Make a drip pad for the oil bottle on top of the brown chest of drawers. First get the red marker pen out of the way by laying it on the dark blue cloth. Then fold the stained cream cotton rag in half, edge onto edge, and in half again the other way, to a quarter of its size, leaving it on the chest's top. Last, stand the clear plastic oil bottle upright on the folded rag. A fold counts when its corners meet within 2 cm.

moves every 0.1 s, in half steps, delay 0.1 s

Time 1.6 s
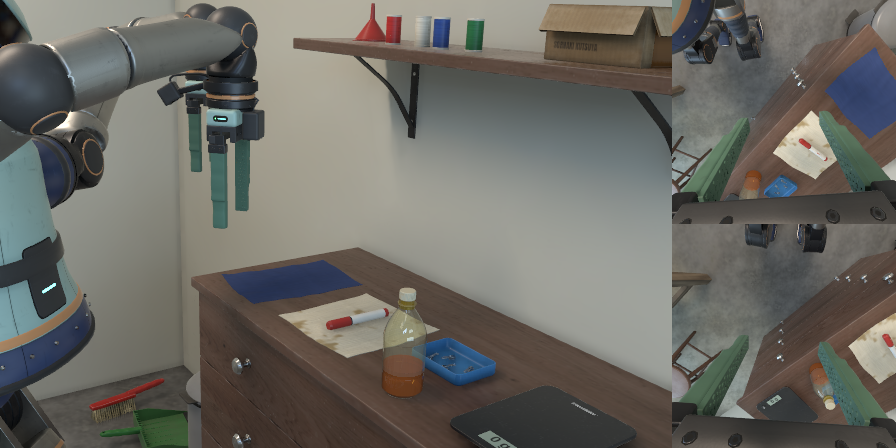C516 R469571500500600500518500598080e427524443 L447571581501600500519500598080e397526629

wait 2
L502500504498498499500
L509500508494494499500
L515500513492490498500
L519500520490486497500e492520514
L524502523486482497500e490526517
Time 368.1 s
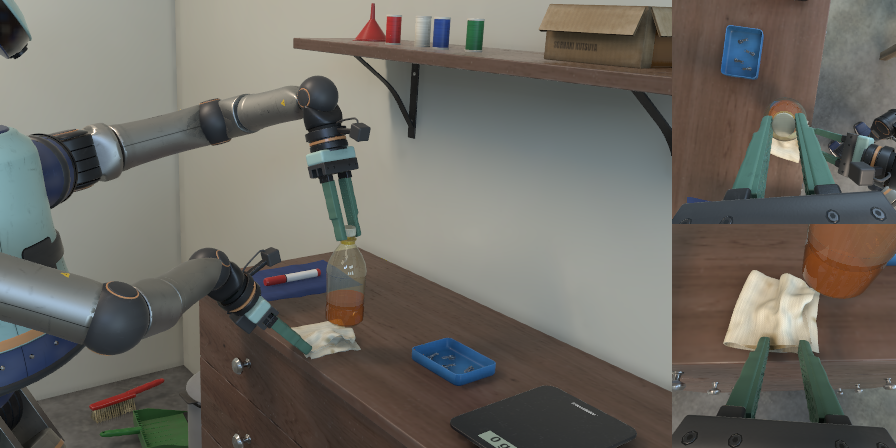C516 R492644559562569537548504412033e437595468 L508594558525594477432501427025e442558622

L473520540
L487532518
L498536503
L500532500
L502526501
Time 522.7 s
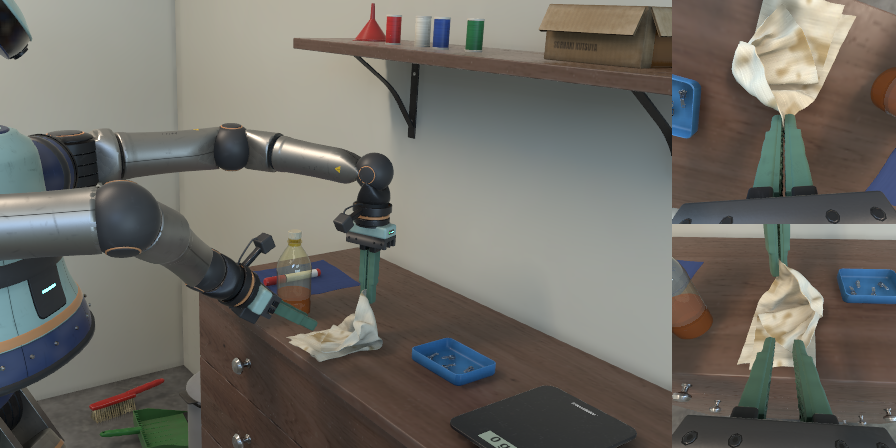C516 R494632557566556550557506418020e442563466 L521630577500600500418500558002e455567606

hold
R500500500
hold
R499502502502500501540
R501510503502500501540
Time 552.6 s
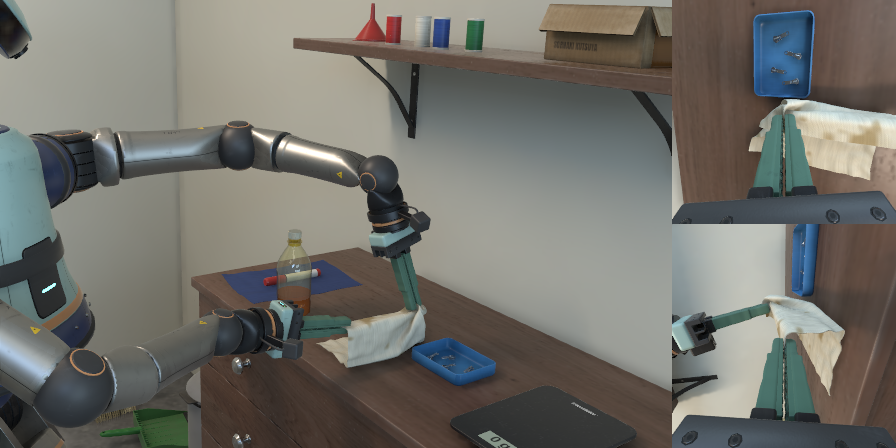C516 R511627545579517558480598498002e432606446 L540625559532595499426524438002e459564597

R489504535495510502500 L487506532520506488500
R489508533494510503500 L487510532520504488500
R489512531494510503500 L487516532522504489500
R487516532495508502500 L487520532524504490500
R488518530495508502500 L489522528523502492500
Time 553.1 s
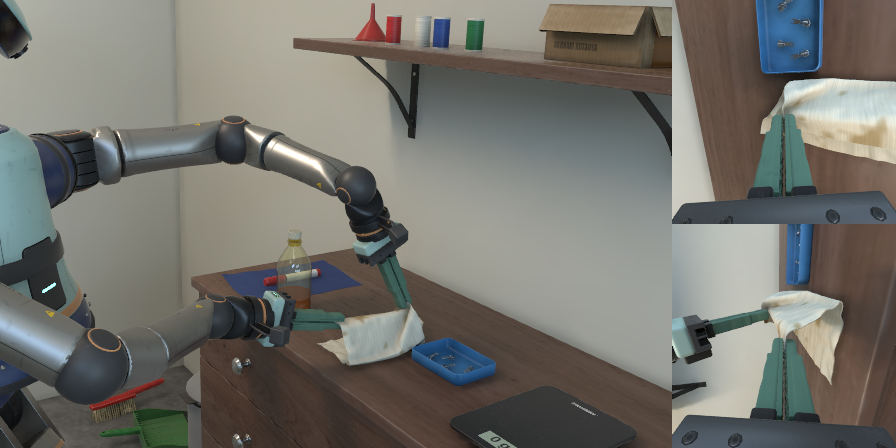C516 R508630554584522550478597494002e433606459 L536628568543589516427545449002e456563604

R487518527496508502500 L489522528520502493500
R487520527497508501500 L487524527520502493500
R488522525496506500500 L488526525517502494500
R491522520495506502500 L492530523510504494500
R491524516495506502500 L494532519507504495500
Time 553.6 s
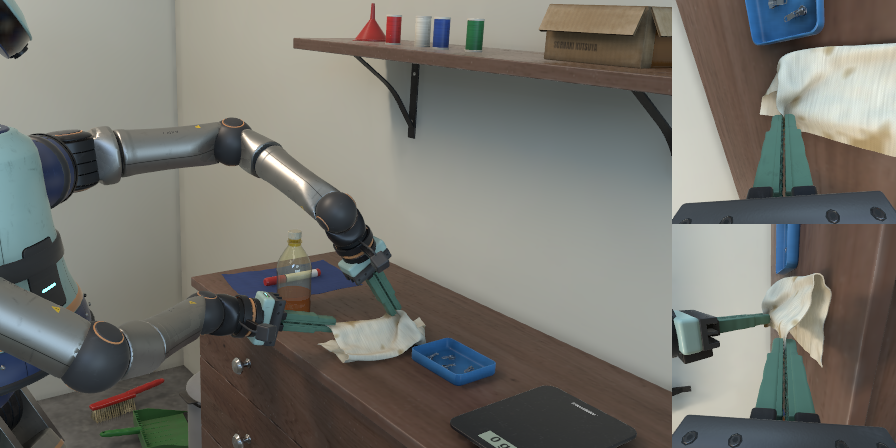C516 R505635561587524543477597492002e430608468 L533634574549582530429557459002e455565606

R490526517496506500500 L494530519506504497500
R492522514 L495522513505502496500
L496514507
R498502499499500502500 L501504503
hold
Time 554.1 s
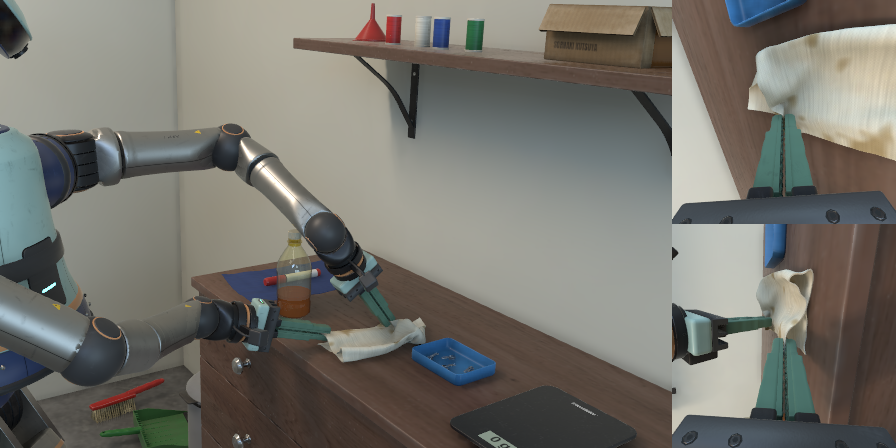C516 R503641565588526539476597490002e427610475 L531640578552579532430561463002e454568608

hold
hold
R500500500e509488500
Re515478502
Re515474502
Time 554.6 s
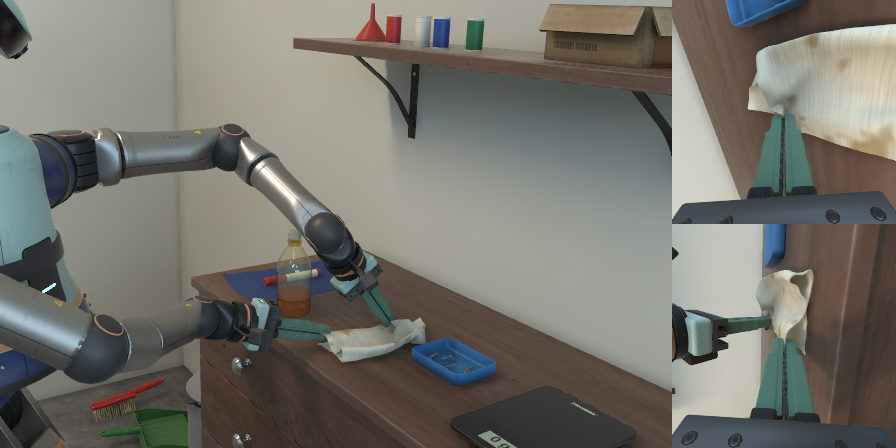C516 R503641565588526539476597490002e429607475 L531640578552579532430561463002e454568608

R498502499 L499504502495500509500
R501506498498502503500 L499510502488500521500
R501508498497502505500 L500512500483500527500
R500508500 L499512497481500530500
R500506500498500503500 L499512497482500529500
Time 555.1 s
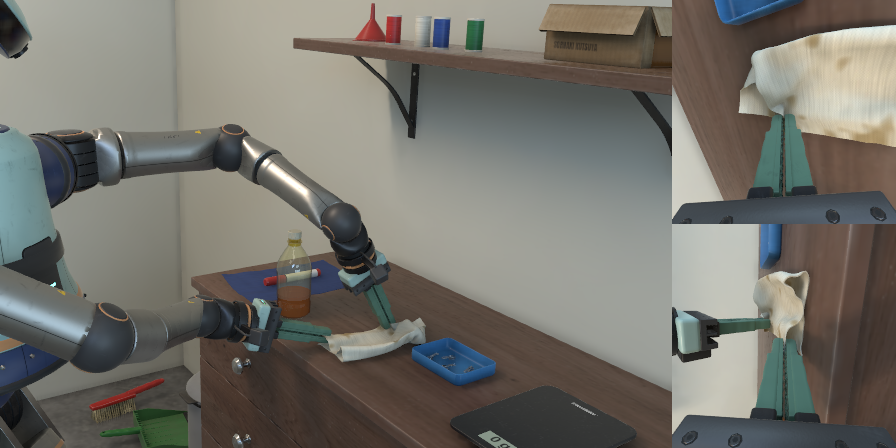C516 R503642564588529538474596489002e430605476 L531643578536591523420542457002e455568607

R500506500498500503500 L499512497482500529500
R500504500498500503500 L498508499486502520500
L498504499
L500502500499500502500
L500502500
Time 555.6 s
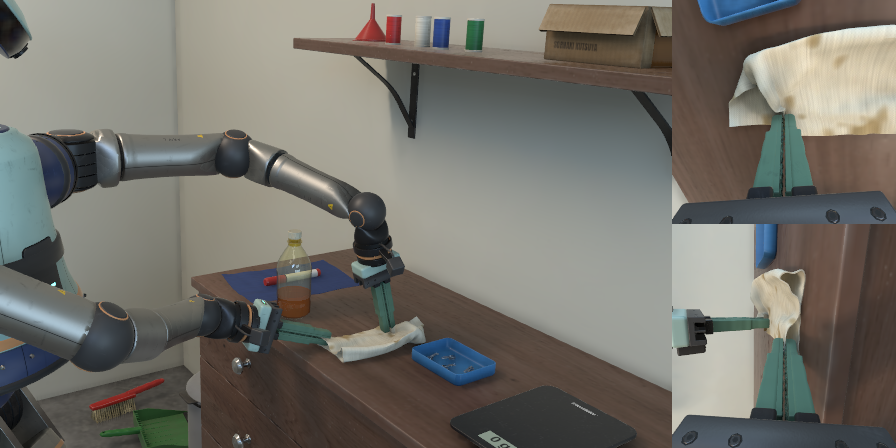C516 R503643564587531538472595487002e430605476 L531644578522597514415526454002e456570604

hold
hold
R493504505502498501500 L490504506499498502500
R485504510502496501500 L481504512498496503500
R480504512499494502500e504498498 L476504518497494505500
R477504512499494502500e505496496 L474504517496492507500
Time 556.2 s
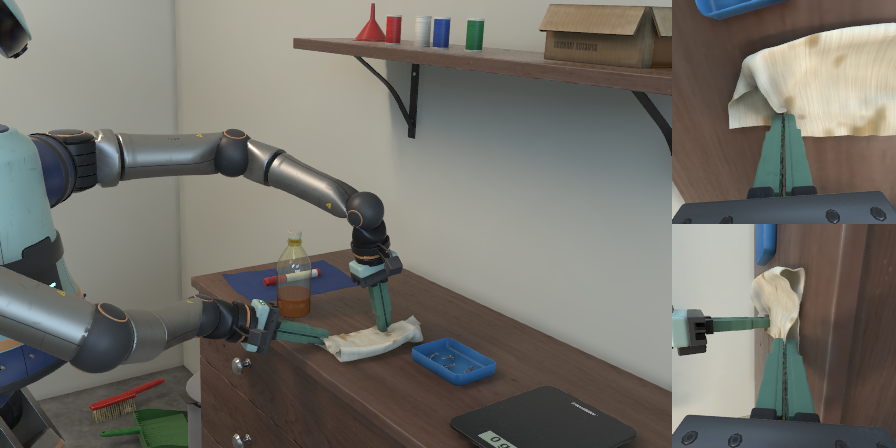C516 R501643566587530540472595488002e430605476 L528644580521597513416524452002e455570607

R477504512499494502500 L473504519496492507500
R477504512499492502500 L473504519494494506500
R477506512499492502500 L473504519495494504500e486494524
R477506512499494502500 L473504519497492505500e485492522
R477506512499494502500 L471504518497492505500
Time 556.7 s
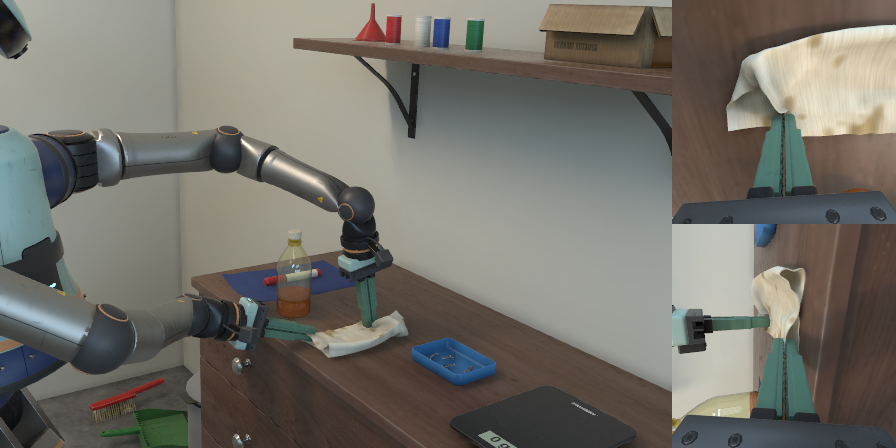C516 R495643569584531545473595486002e430605475 L521645584516598510418519446002e451568613

R474506513499492502500 L471504518497494505500
R475506511499492502500 L473504519497494505500
R480506512499494502500 L477504517497494505500
R487506507 L485504510
L494504506
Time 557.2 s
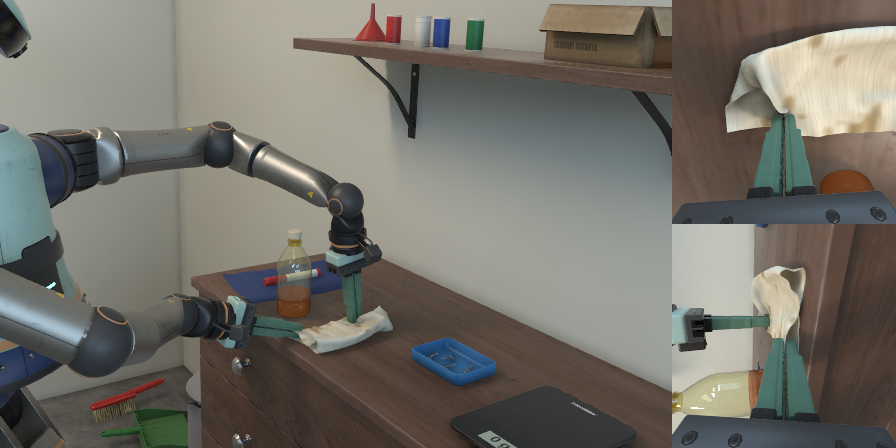C516 R489643572581530550474595484002e430606474 L515645589512599508420514441002e447568618

hold
hold
R505490496 L505484496501498498500
R509478492501500503500 L509466489
R513468485503500499500 L515458481502500492500
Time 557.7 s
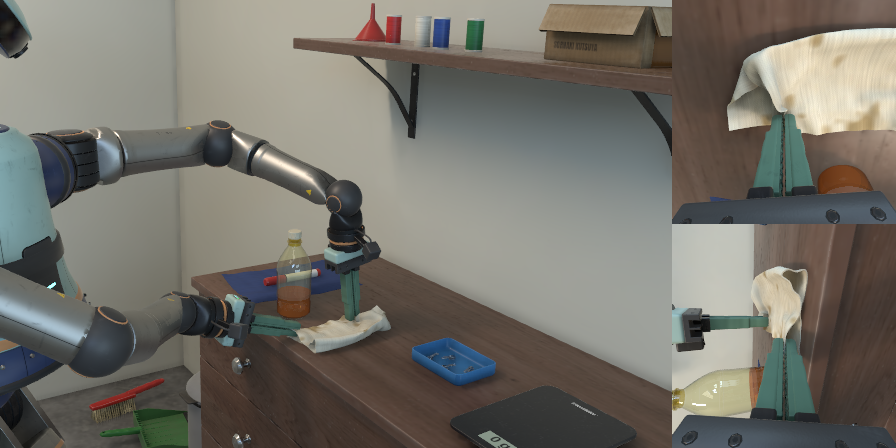C516 R490641572581531550473595484002e430606473 L515642588512599509421515441002e447568618

R516470479506500497500 L517462478504500489500
R519470479506500497500 L519464474503500486500
R520474477506502497500 L522466473503500486500
R519478474507502499500 L524472470502500485500
R524484470508502502500 L526476466498500483500
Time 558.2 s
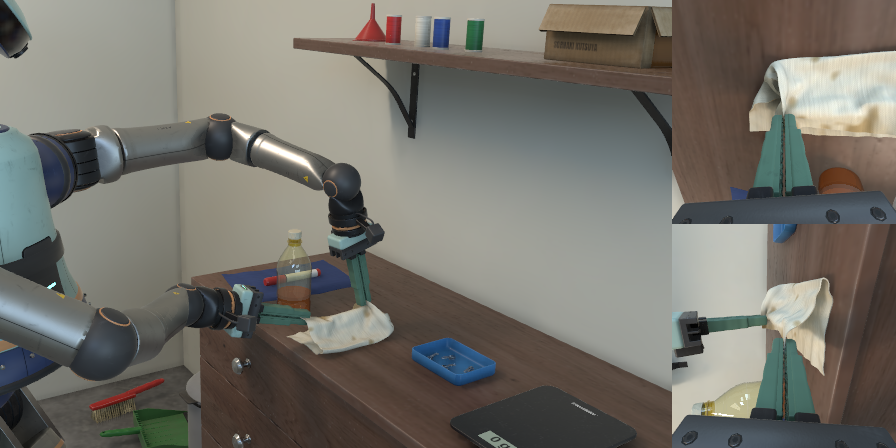C516 R495633565582526551475596490002e433603465 L521632581525596512423527441002e449564616

R524488470510502503500e509492473 L528480467496500482500
R524488470510504503500 L529482466496502482500
R525490468509504505500 L529484466498502483500
R525492468509502505500 L529486466496502482500
R523498467509502505500 L527498465493502484500
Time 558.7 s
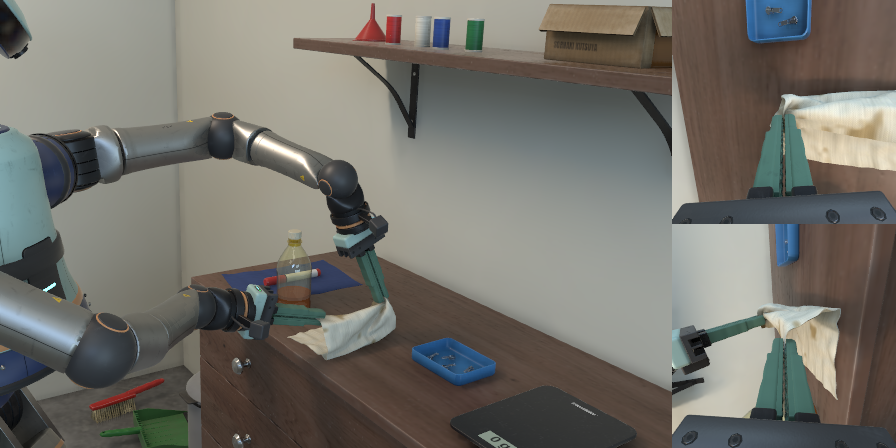C516 R502630557582525551471596499002e435602458 L529627571541591508428537441002e450563613

R524506465510502506500 L527510465489502487500e510500487
R526512466510502506500 L529512466488502489500e510504487
R526512466509504505500 L529512466488502489500
R522512469508504507500 L525522468489502491500
R520516472505502507500 L523526472491502492500
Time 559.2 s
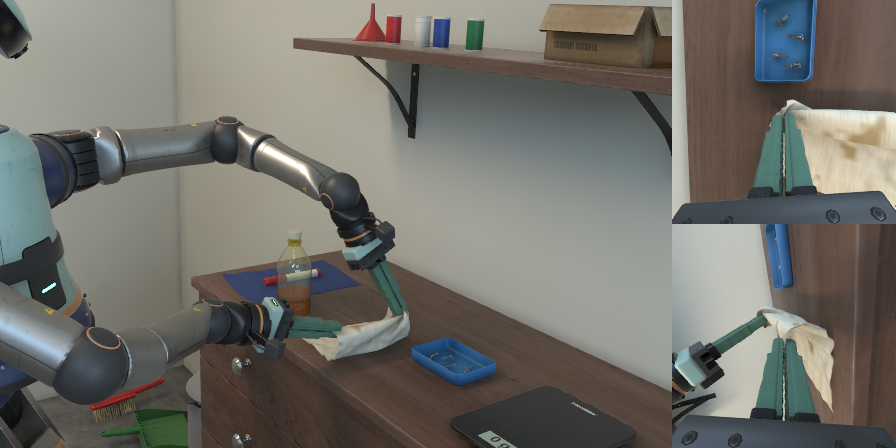C516 R508632548582525551467594507002e434603452 L535630562549587499430538439002e452565610

R519518474503502506500 L519528474492502493500
R514516480502502505500 L516526479494502494500
R507510488 L509516489
R502504497501500503500 L502506497498500499500
hold
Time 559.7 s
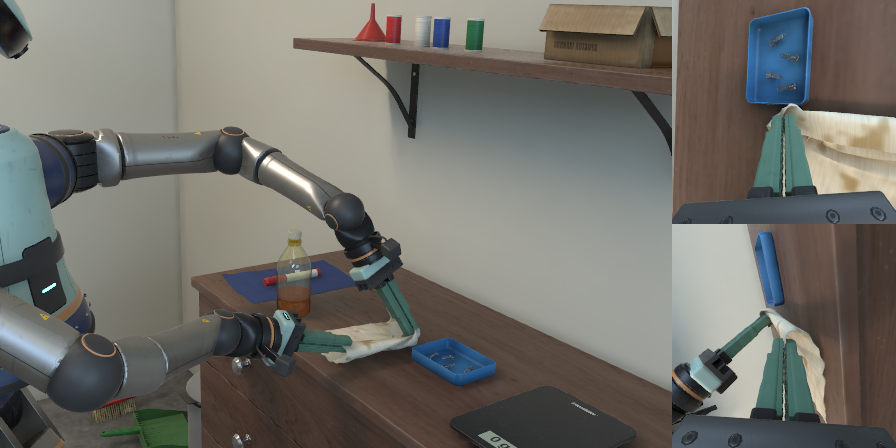C516 R511636543582528550463592509002e434604449 L539636557552585493431538438002e455569607

L502500501
hold
L500500500
L500500500500500500520
hold
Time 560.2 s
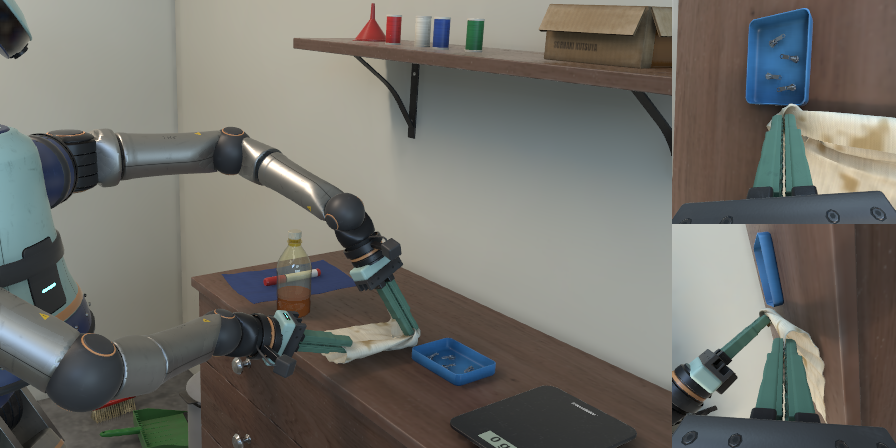C516 R512636543582528550462592510002e434604449 L539636557552585493431537438002e455569607

hold
hold
hold
hold
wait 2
L490484501501500503500
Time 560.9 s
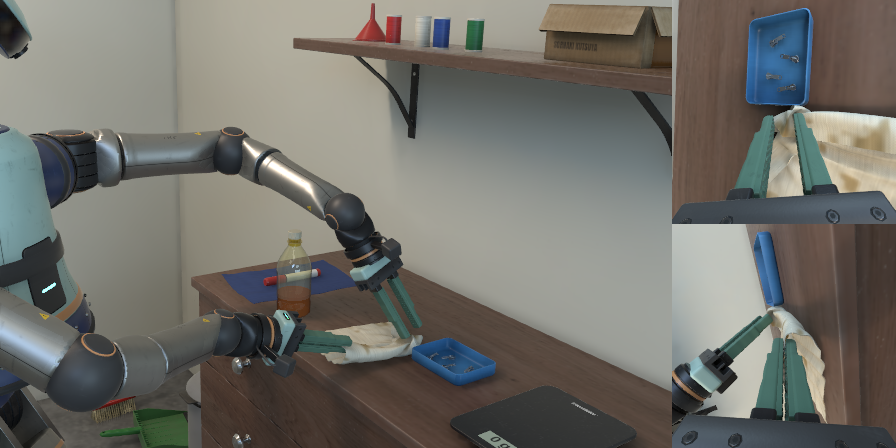C516 R511636543582528551462592510002e434604449 L539636557552585493431537438022e455569607

L480466503500502504500
L478462506502506505500
L479468509505508507500
L482478508509516512500
L482488511513522514500
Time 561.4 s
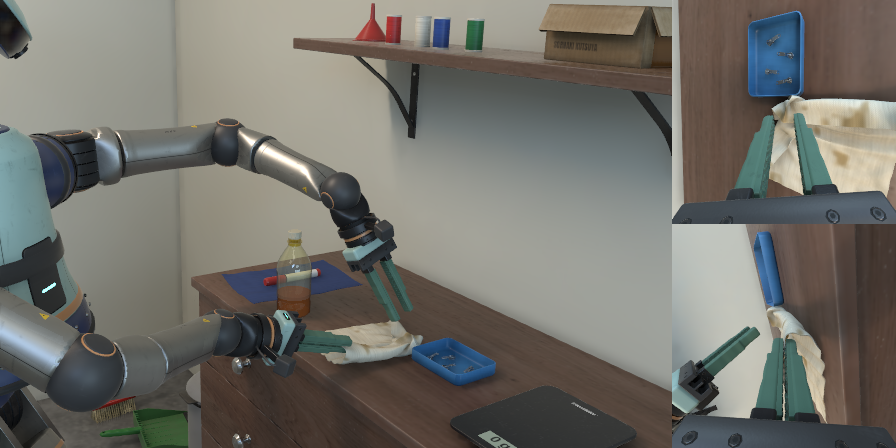C516 R511636543582528551462592510002e434604449 L534628558547588493426535443022e453566610

L483490513513526514500
L483490513514526515500
L483492513514526515500
L484492512514526515500
L486494513513526514500
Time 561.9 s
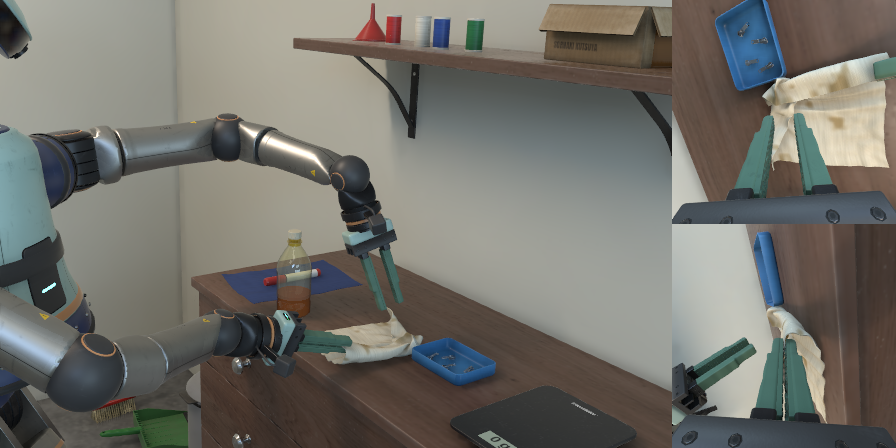C516 R511636543582528550462592510002e434604449 L530625562533594495410530468022e453563609

L487496511512528516500
L488500509508530514500
L491502508507530513500
L491504508505530512500
L492504507505530512500
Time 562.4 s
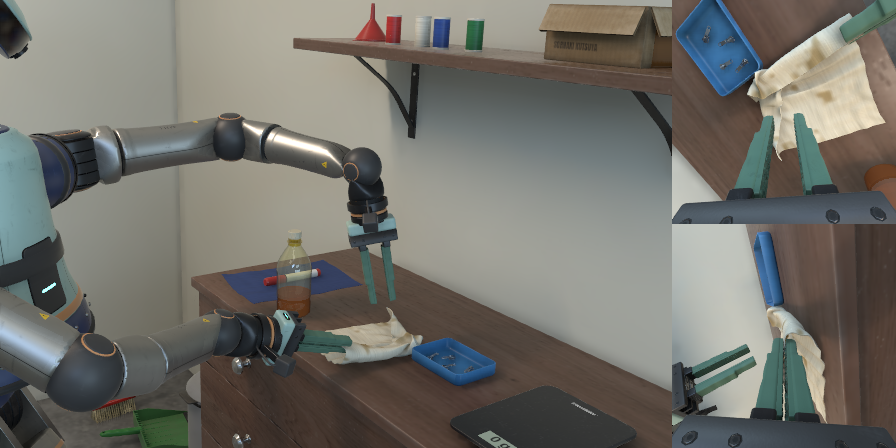C516 R511636543582528550462592510002e434604449 L526625565518598497402518499022e455563606

L492506507505530512500
L492506507505532512500
L492504507505532512500
L492504507505530512500
L492504507505528512500
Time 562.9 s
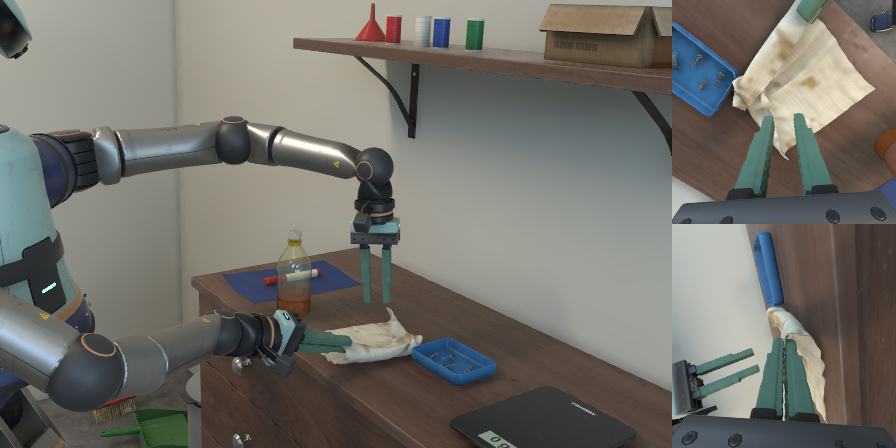C516 R511636543582528550462592510002e434604449 L524626567507600498404507526022e457563603

L493504508503526511500
L495502504503516506500
hold
L500500500500500500500
hold
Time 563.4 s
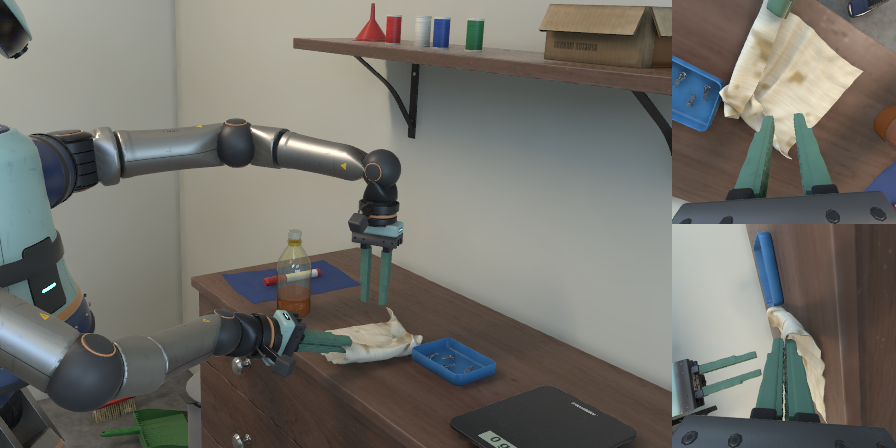C516 R511636543582528551462592510002e434604449 L523627568500600500408500540022e458564600

L499500502500498500540
L494506506505486498500
L490512510512474500500e500490500
L489516512513468501500e498492499
L488514509512468500500
L487516511512468500500
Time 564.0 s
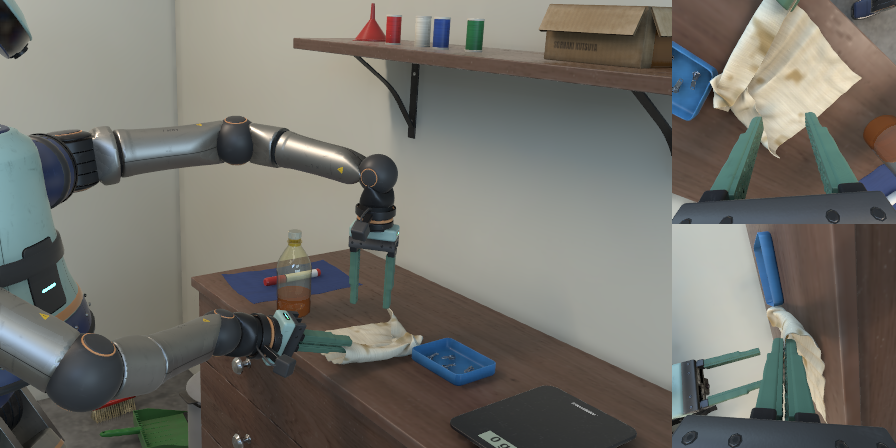C516 R511636543582528550462592510002e434604449 L521629570500600506403499524053e458563600

L489516512512470500500
L487516511512470500500
L487514511513468501500
L486514513513468501500
L487516511512468500500
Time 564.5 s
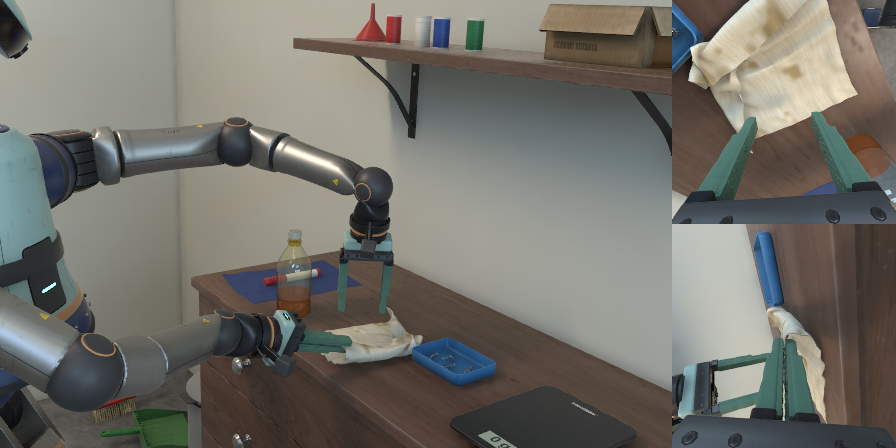C516 R511636543582528550462592510002e434604449 L517634573497598518400498491062e459564599

L485518510513470501500
L484522512513470501500
L484528512514470503500
L483534513513472505500
L486536508509482505500
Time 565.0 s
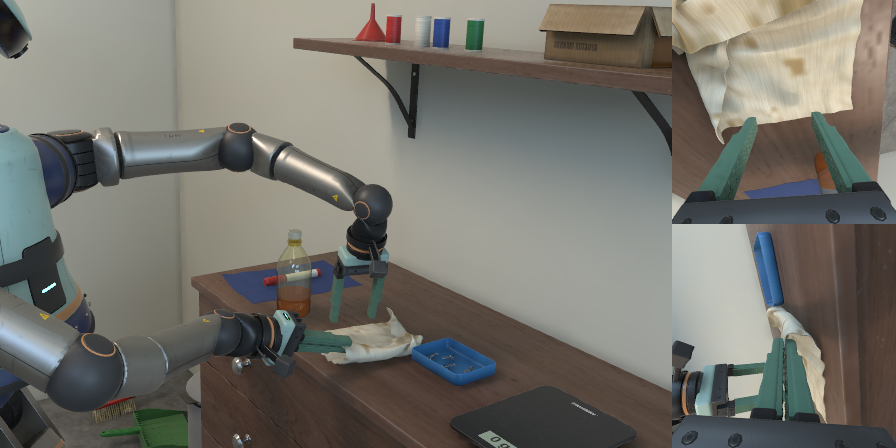C516 R511636543582528550462592510002e434604449 L513640576489595528407500463062e460567595

L492532507505490503500
L496518502
hold
hold
R498502503500496500500 L492506507500498500500
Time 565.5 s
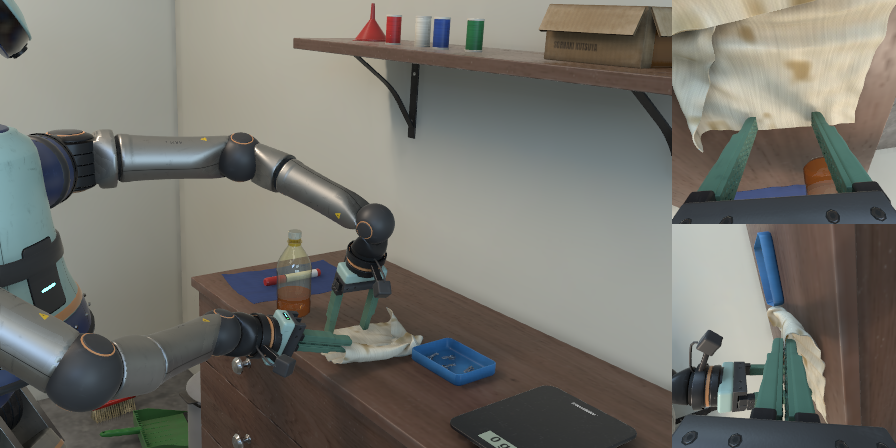C516 R511635543582528551462592510002e434604449 L512645578485594531410500456062e461569594

R493502508500492500500 L483506513500494500500
R491500511500492500500 L476508518499492502500
R490500513500490500500 L475508520498490503500
R490502513500490500500 L475508520499490502500
R491504511500492500500 L473508519501490503500
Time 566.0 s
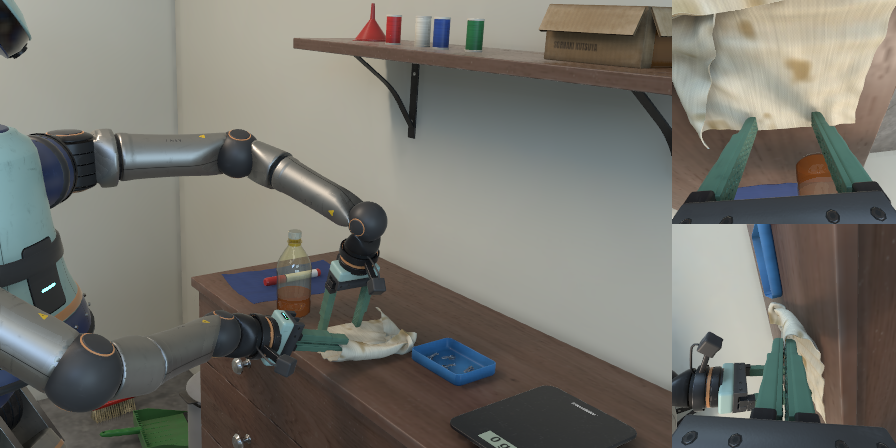C516 R510636545578528556462592507002e434604448 L508645580484594530413501451062e459569599

R491504511500494500500 L472508521501490503500
R493506512500494500500 L474508522499490502500
R492504514500494500500 L477508521498490503500
R491504511500494500500 L478508519500490504500
R494504506 L484508512501494503500
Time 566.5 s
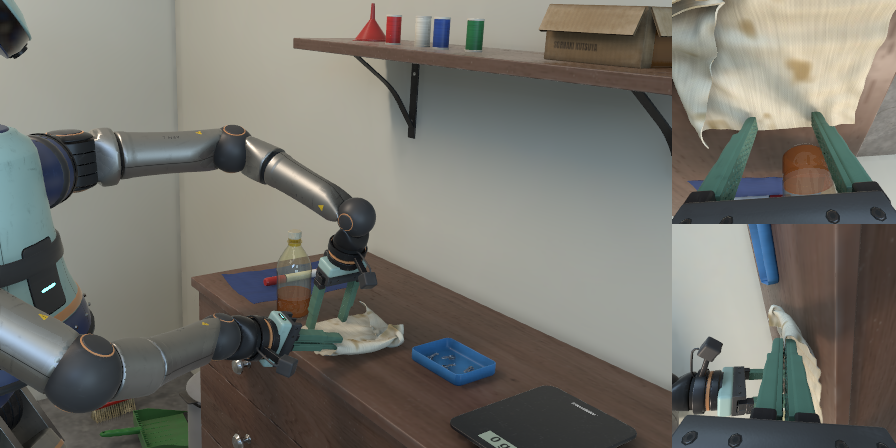C516 R507636548575527560462593505002e434604449 L502645585481594528418501443062e455568606

hold
hold
R502500501
hold
hold
R504506498493498496500
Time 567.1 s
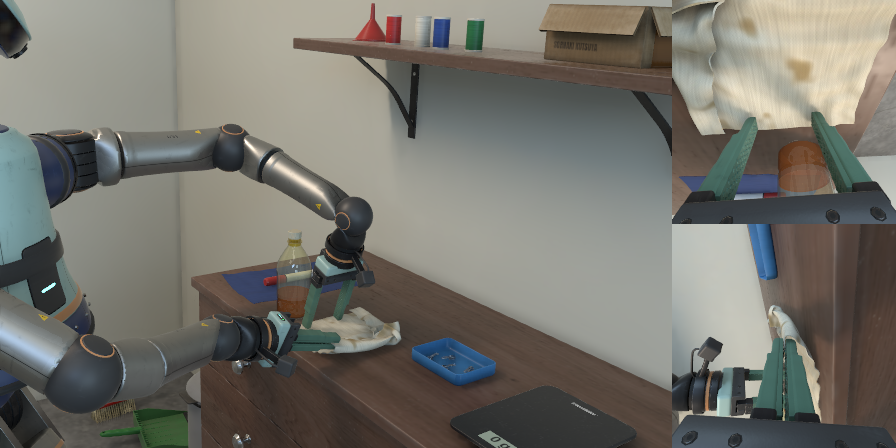C516 R506637549574527562462593504002e433604449 L500645586481594528420501441062e454568607

R508512491485496489500
R511516488482494487500
R512520486480494486500
R508520491485494487500
R506520494487496490500
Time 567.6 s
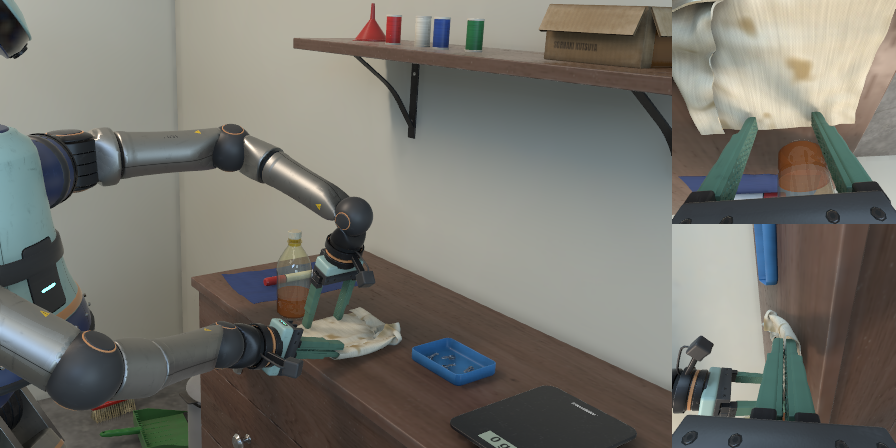C516 R508640547574528561471595491002e434603449 L500645586481594528420501441062e454568607

R502516497493498496500
hold
hold
L499494502499506502500
L500482500499512502500
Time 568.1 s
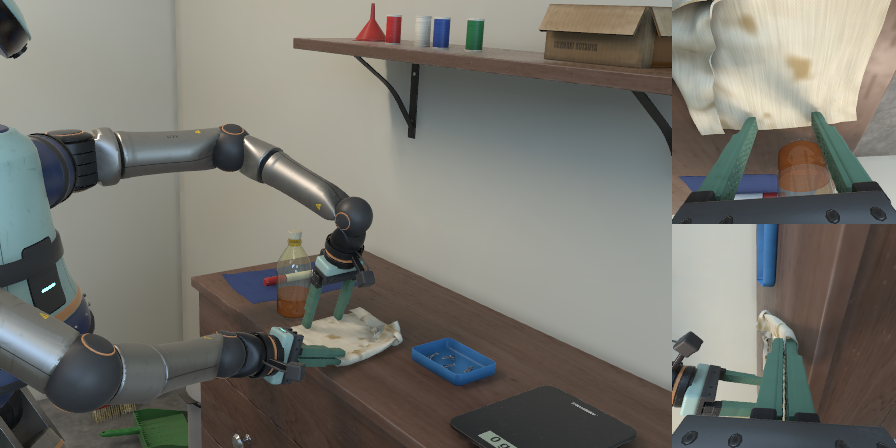C516 R509642546574528561476596485002e434604449 L500645586481594528420501440062e454568607

L504480498499522502500
L507486495501532503500
L510492494502536501500
L510494494502536501500
L510494494500536500500
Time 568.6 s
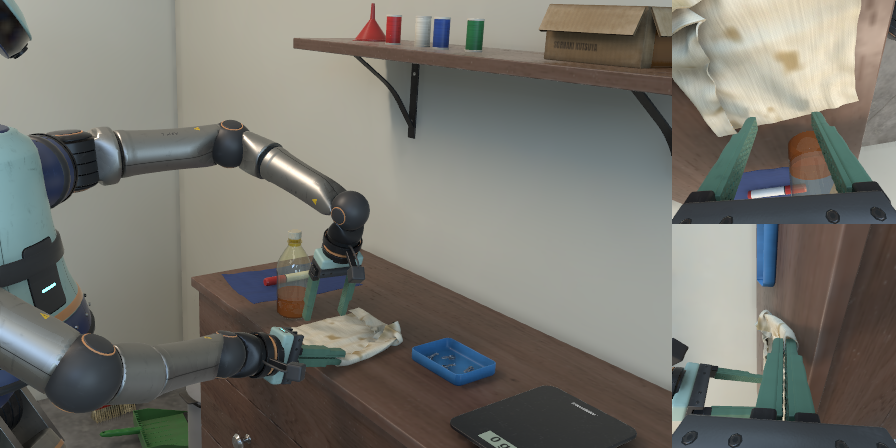C516 R509642546574528561476596485002e434604449 L502641586486594532408500460062e454566608

L510494494500536500500e500488500
Re503496502 L509494496502536501500e499486502
L508494493502536501500
L508496493500536500500
L510498494500536500500
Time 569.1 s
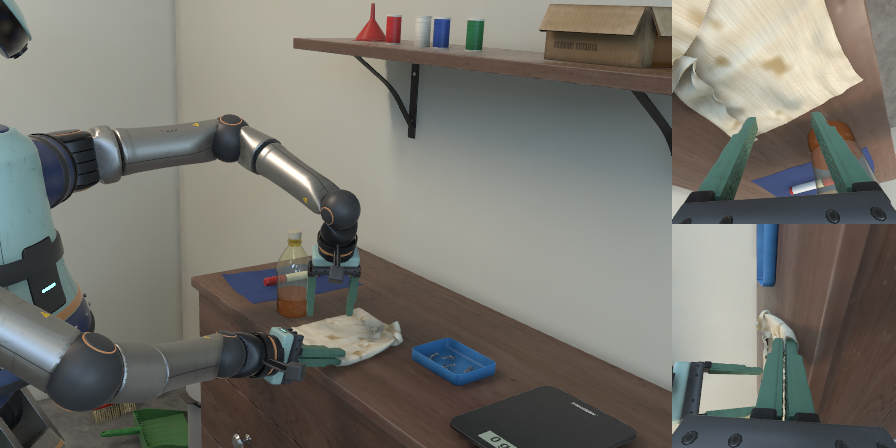C516 R509642546574528561476596485002e434604449 L504639584499593537400499498062e454563608

L510498494502536501500
L510498494500536500500
L510500494501536498500
L509502496501536498500
L510502494501536498500
